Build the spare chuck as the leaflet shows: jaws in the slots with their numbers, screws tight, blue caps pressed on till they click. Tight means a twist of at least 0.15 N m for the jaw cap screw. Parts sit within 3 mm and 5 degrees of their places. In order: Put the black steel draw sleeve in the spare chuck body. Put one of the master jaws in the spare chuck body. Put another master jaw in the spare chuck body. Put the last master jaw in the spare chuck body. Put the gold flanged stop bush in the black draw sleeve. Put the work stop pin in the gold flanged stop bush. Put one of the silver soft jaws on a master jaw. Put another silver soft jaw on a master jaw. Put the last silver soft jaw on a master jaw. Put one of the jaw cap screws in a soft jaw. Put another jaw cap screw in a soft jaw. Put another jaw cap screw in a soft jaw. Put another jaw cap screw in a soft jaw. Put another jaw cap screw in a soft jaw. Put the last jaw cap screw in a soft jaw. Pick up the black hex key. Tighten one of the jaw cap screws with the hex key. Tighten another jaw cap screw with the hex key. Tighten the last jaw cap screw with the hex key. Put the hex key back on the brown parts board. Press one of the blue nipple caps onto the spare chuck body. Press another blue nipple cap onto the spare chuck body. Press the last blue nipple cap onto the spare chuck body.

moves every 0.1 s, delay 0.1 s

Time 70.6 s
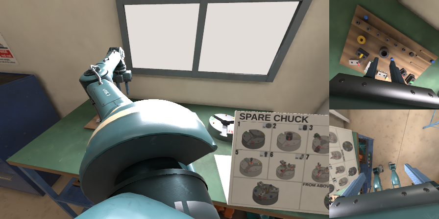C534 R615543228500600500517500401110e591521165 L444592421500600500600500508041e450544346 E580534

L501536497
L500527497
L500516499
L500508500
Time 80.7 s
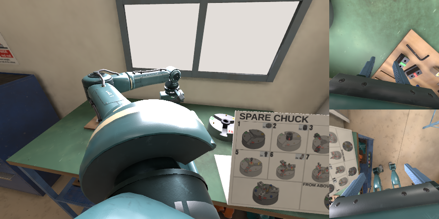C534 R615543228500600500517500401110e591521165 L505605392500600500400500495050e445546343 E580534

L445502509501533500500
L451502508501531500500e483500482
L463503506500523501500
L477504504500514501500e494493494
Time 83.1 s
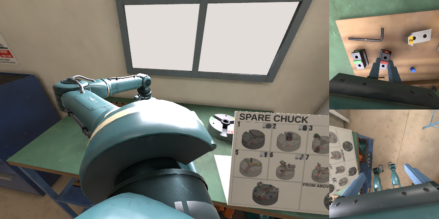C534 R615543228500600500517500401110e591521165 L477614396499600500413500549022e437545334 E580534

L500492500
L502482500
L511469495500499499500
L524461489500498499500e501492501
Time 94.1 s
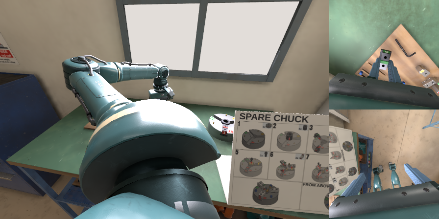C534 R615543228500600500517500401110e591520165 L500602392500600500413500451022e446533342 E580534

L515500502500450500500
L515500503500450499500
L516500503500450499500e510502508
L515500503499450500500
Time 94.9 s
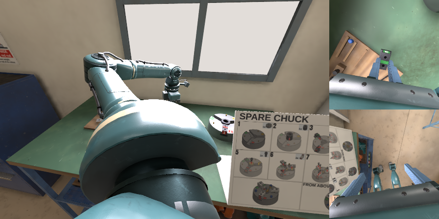C534 R615543228500600500517500401110e591520165 L513603394500600500545500411022e456532349 E580534

L515500503500450499500e510505507
L515500503499450499500
L515500502499450500500
L516500502500450500500
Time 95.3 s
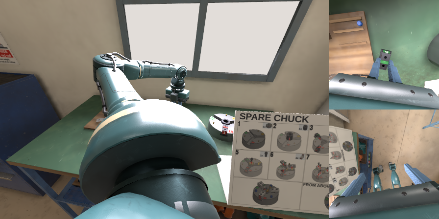C534 R615543228500600500517500401110e591520165 L521603396500600500597500475022e461533352 E580534

L516500503500450500500
L519500504500451499500
L531501506500458499500
L545502508500468500500
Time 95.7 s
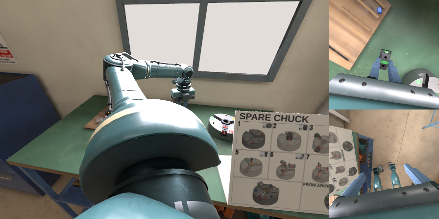C534 R615543228500600500517500401110e591520165 L529604397500600500592500538022e469535356 E580534

L555503510500482501500
L559504510500494500500
L555503509
L546503508
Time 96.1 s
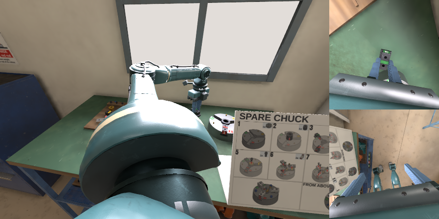C534 R615543228500600500517500401110e590520165 L552606401500600499581501559022e491546362 E580534

L530504506
L514505503e516503500
L504503502e506497501
L500501501e501500500
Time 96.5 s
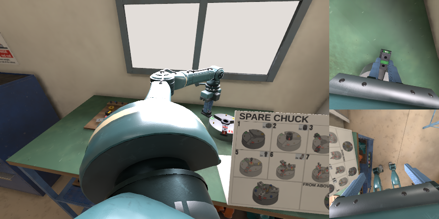C534 R615543228500600500517500401110e590520165 L564609403500600500581501559022e501549362 E580534

L499500500500500500500e499502500
Le499500500
L500498500
hold
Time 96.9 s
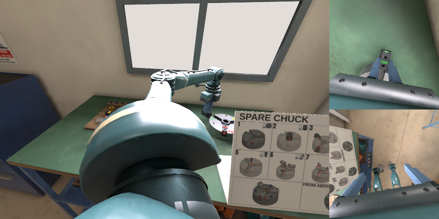C534 R615543228500600500517500401110e591520165 L564609403500600500581501559022e501549362 E580534

hold
hold
L502499497500501500500
L504498495500502500500
L505498494500503500500
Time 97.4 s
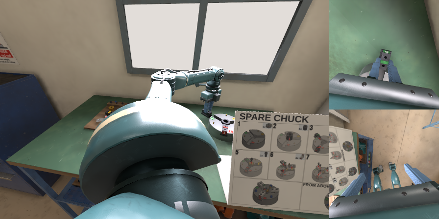C534 R615543228500600500517500401110e591520165 L564609402500600500582501558022e501549362 E580534

L505498495500503500500
L503499496500502500500
L503499496
L502498498499501500500
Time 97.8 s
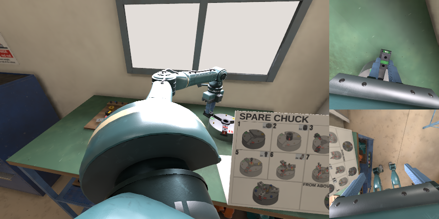C534 R615543228500600500517500401110e590520165 L566609401499600500584501555022e501549362 E580534

L502498500
L502498500500499500500
L503498500501498499500
L502498499501497499500
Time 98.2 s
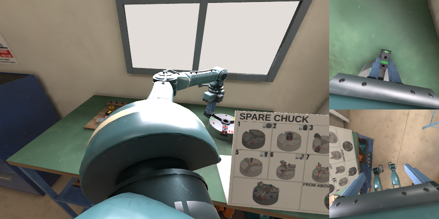C534 R615543228500600500517500401110e591520165 L566609400498600499584502555022e503550362 E580534

L502498498500496499500
L502498497
L502498497500498499500
L502498498
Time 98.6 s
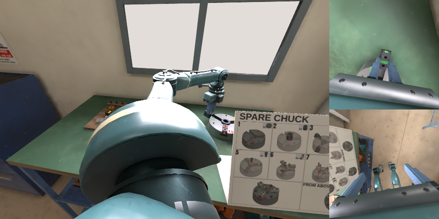C534 R615543228500600500517500401110e591520165 L567609399499600499581502558022e502549362 E580534

L501498499
hold
hold
L504498495500500499500
L507498490
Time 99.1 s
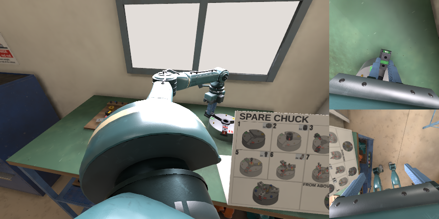C534 R615543228500600500517500401110e591520165 L567609399499600499581502559022e502549362 E580534

L511498486
L512498484
L511499486
L508499490
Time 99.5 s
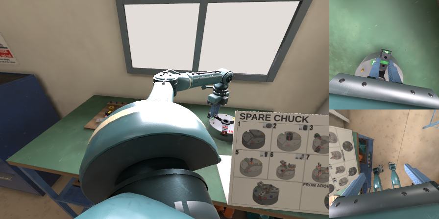C534 R615543228500600500517500401110e591520165 L571609393499600499581501559022e503550361 E580534

L506499492
L505499494
hold
hold
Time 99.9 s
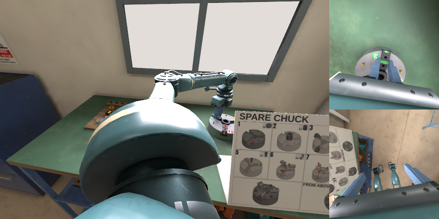C534 R615543228500600500517500401110e591520165 L574609390499600499581501559022e504550361 E580534

hold
L500500500500500500514
hold
L500500500
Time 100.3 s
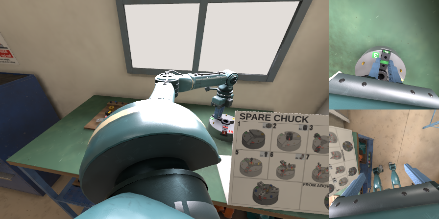C534 R615543228500600500517500401110e591520165 L574609390499600499581501559032e504550361 E580534

hold
L499496500
L498487500
L487483502501506500500
